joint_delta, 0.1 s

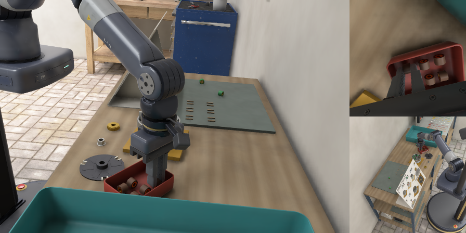R joints 26 77 41 0 63 -1, 629 -274 29, 0 0 -100, -42 -91 0, 14. Torso joints 587. Base. Camera 796 -797 445, -22 87 -44, 96 28 7

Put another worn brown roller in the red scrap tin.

R500500500500501500515
